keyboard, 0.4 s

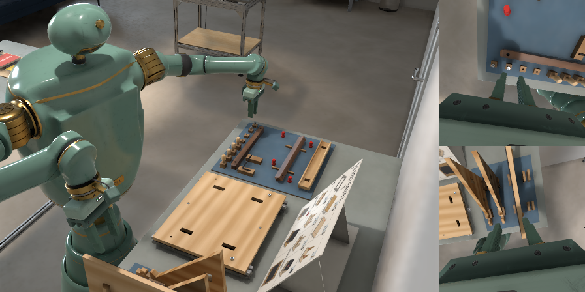R -224 723 697, 23 96 -12, -40 -2 -92, 45. L 157 939 1617, 0 100 -1, -46 -1 -89, 24. Base. Camera 1037, 1 56 83, 100 -2 0

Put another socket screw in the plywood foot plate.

L> f38 w5 q1
